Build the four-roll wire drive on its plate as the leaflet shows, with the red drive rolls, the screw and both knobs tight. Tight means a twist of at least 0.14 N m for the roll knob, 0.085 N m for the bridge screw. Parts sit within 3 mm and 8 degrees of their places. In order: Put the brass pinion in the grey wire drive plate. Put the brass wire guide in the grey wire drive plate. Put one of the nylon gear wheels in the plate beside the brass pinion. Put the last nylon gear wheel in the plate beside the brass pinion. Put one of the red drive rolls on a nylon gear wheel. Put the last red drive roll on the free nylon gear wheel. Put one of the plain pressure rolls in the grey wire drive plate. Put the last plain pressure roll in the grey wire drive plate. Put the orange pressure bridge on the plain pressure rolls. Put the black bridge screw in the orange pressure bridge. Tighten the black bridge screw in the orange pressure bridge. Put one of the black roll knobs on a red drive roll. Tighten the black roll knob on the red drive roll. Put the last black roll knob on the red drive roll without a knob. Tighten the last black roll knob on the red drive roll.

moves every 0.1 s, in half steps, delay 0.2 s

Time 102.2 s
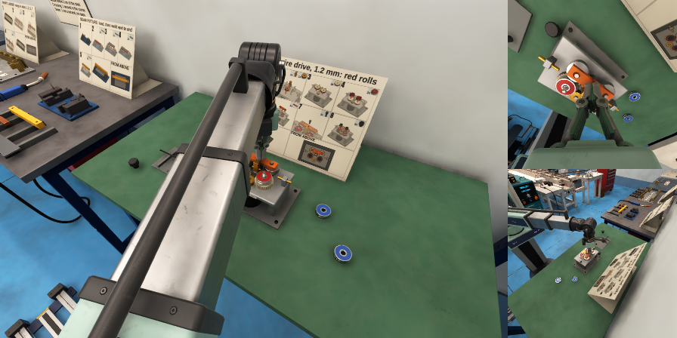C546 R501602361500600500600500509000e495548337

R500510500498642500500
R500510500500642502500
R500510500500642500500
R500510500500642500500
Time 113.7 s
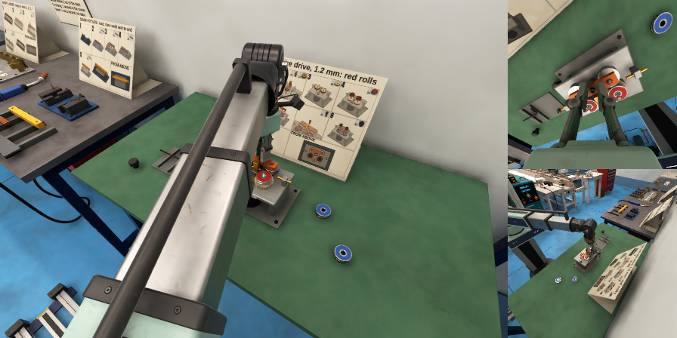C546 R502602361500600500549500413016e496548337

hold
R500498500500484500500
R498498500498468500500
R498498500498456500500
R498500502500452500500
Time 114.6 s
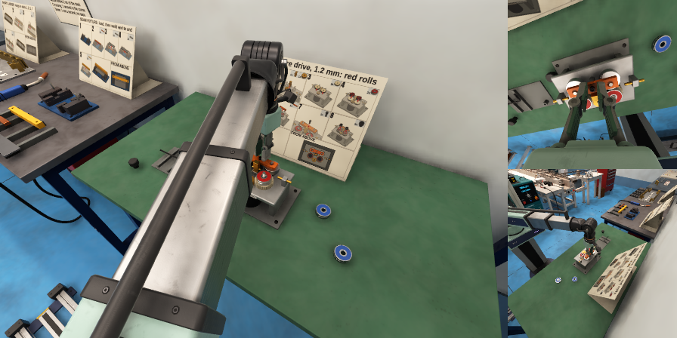C546 R502601362500600500573500431016e496547337

R498500500500452500500
R498500502500452500500
R498500502500452500500
R498500500500452500500
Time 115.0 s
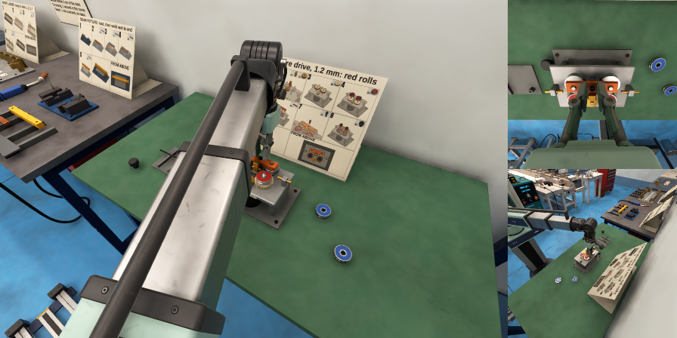C546 R501601362500600500589500455016e496547338

R498500500500452500500
R498502500500454500500
R500508500500468500500
R500514500
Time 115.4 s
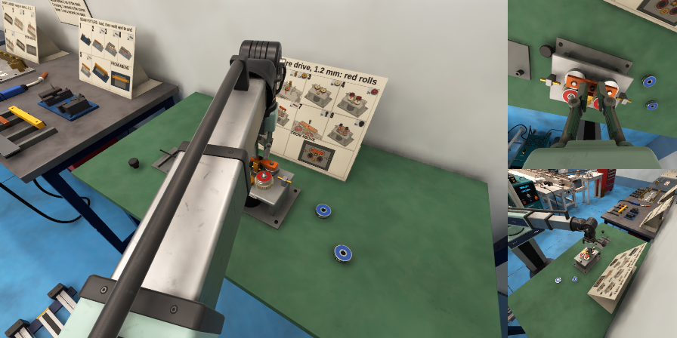C546 R501601362500600500599500483016e495547338

R500512500
hold
R500502500
hold
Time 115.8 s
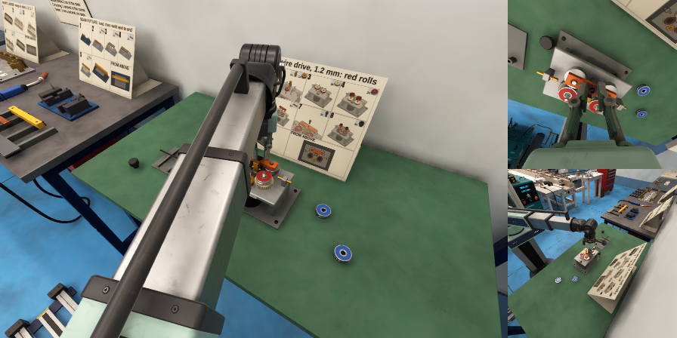C546 R501603362500600500600500497016e495549338

hold
R500502500500500500492
R500502500500500500492
R500502500500500500492
hold
R500502500500500500497
hold
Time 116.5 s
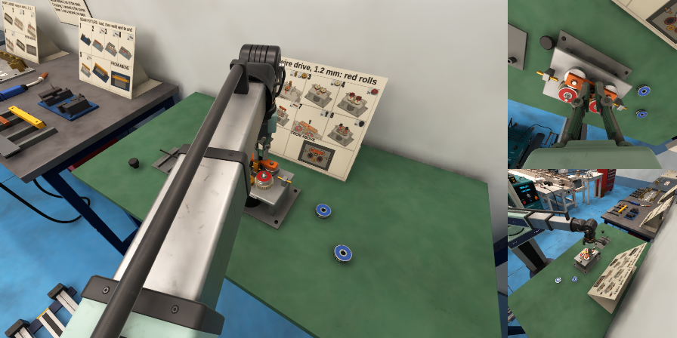C546 R501603362500600500600500498009e495549338

hold
hold
R500502500500508500500
R502504502500520500500
R502504502500534500500
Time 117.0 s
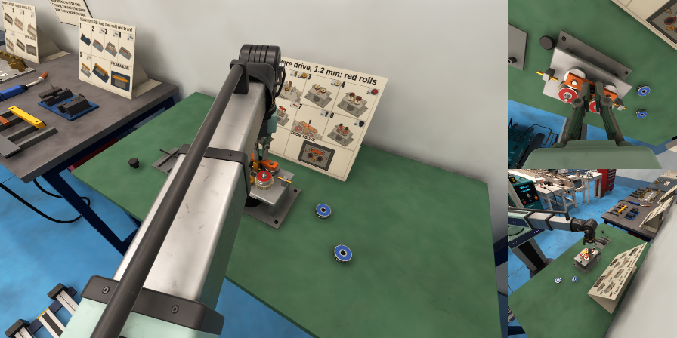C546 R501603362500600500600500497008e495549338

R502504502500540500500
R502504500500542500500
R502504500500542500500
R502504500500544500500
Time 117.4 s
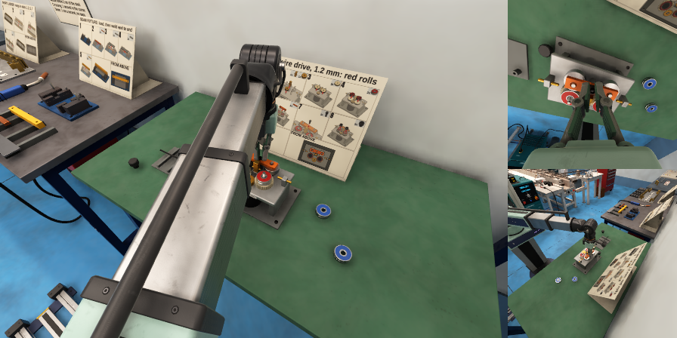C546 R501603362500600500598500479008e495549338

R502504500500544500500
R502504500500544500500
R502504500500542500500
R502504500500542500500
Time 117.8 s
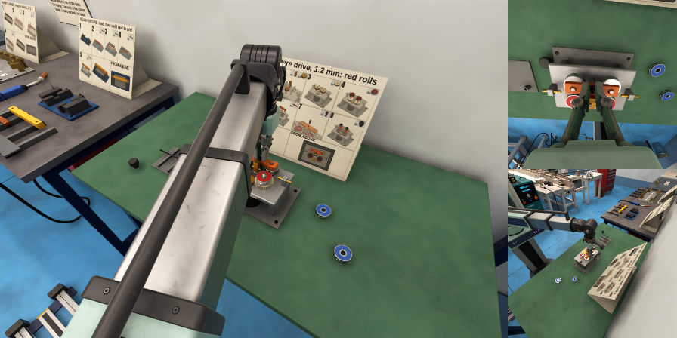C546 R501603362500600500590500456009e496549338

R502504500500544500504
R502504500500544500500
R502504500500544500500
R502504500500536500500
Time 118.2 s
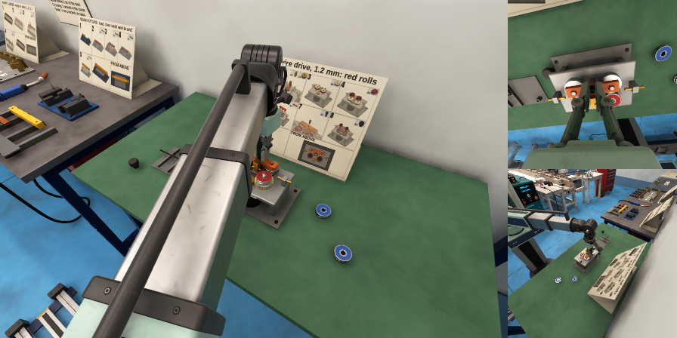C546 R502603362500600500576500435009e496549338

hold
R500506500
hold
hold
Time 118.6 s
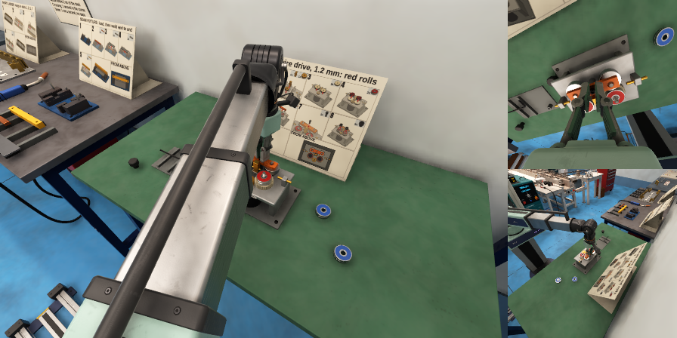C546 R502603362500600500563500422009e496549338

R500504500500500500515
R500504500500500500507
hold
hold
R500500500
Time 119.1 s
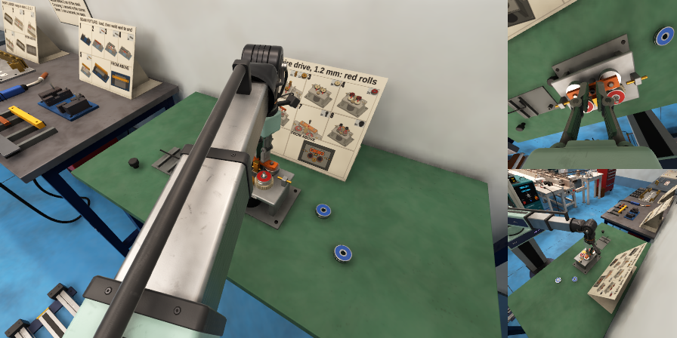C546 R502603362500600500563500422016e496549337

R500494500
R500490500
hold
hold
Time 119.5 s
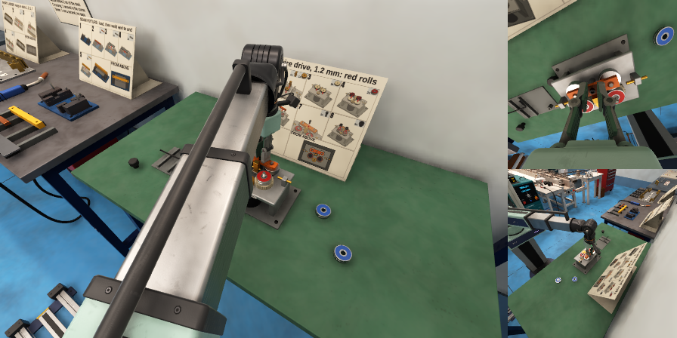C546 R502602362500600500562500422016e496549337

hold
R498498500500486500500
R498496502500474500500
R498496502500462500500
R498498502500460500500
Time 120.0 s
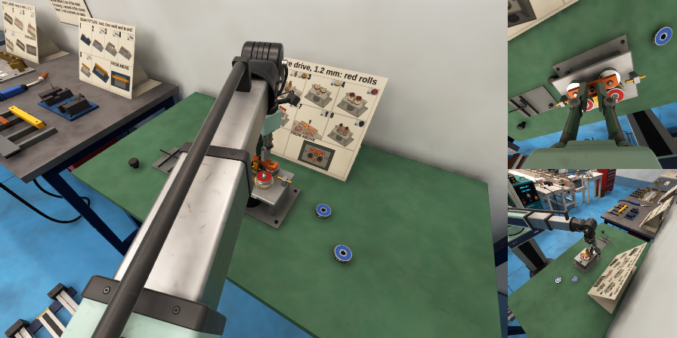C546 R502602362500600500564500423016e496548337

R498500500500458500500
R498500500500460500500
R498502502500460500500
R498502502500460500500
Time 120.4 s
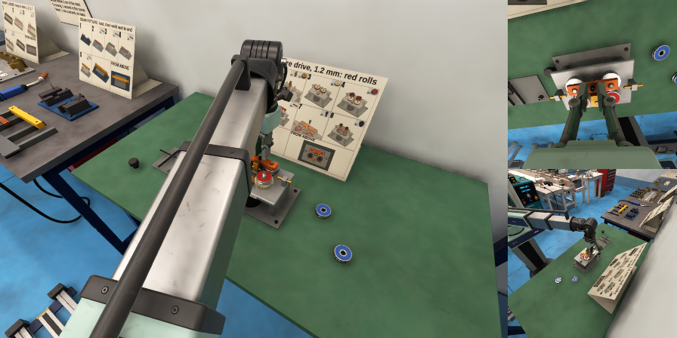C546 R501601362500600500580500440016e496547338

R498500502500458500500
R500500500500458500500
R500500500500458500500
R498500500500460500500
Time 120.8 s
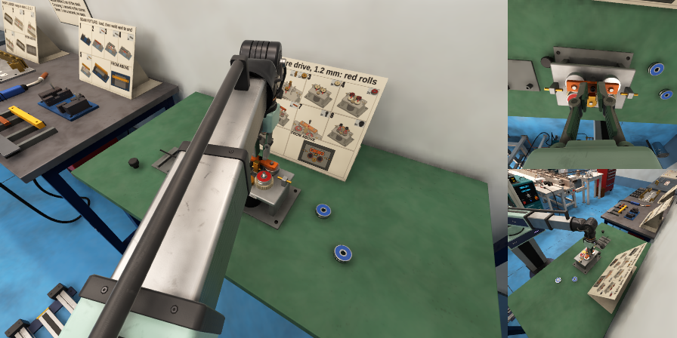C546 R501601362500600500592500461016e496547338

R498500500500460500500
R498500500500462500500
R500508500500474500500
R500514500500486500500
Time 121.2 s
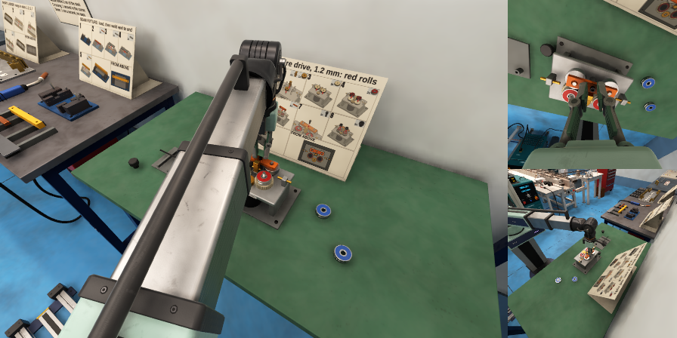C546 R501601362500600500599500485016e495547338

R500514500
hold
hold
R500502500500500500492
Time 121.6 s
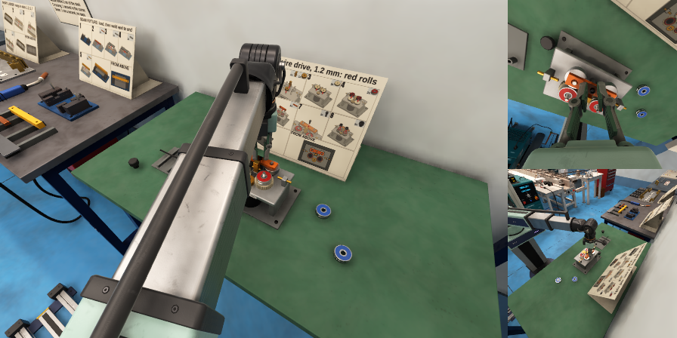C546 R501603362500600500600500498016e495549338

R500502500500500500492
R500502500500500500492
hold
R500502500500502500497
hold
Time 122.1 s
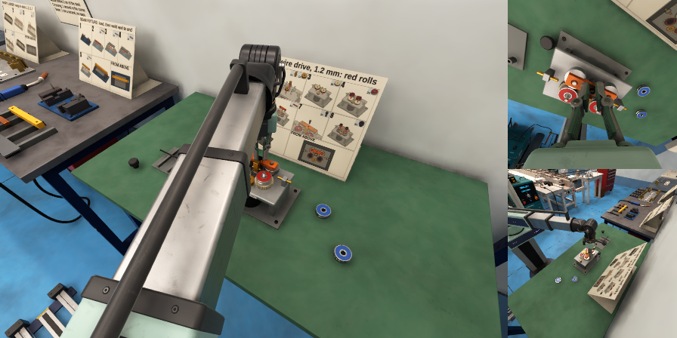C546 R501603362500600500600500498009e495549338

R500502500500504500500
R500502500500516500500
R500504500500532500500
R502504500500544500500
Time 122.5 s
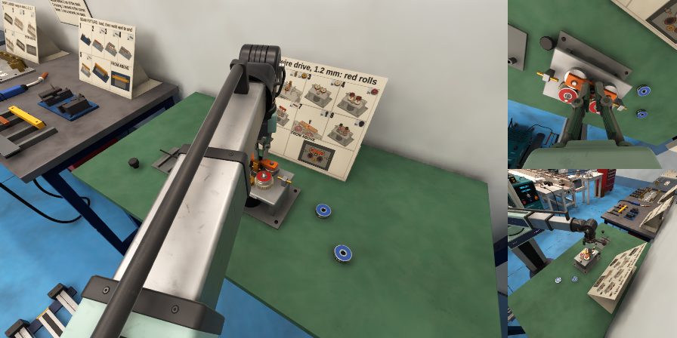C546 R501603362500600500600500497008e495549338

R502504498500548500500
R502504498500550500500
R502504498500550500500
R502504500500550502500
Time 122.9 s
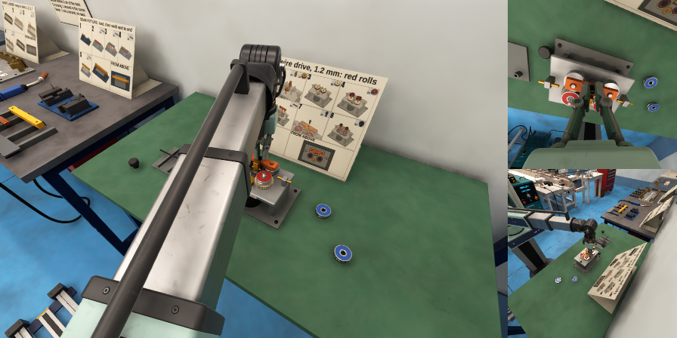C546 R501603362500600500597500476008e496549338

R502504500500550502500
R502504500500550500500
R502504500500550500500
R502504500500552500500
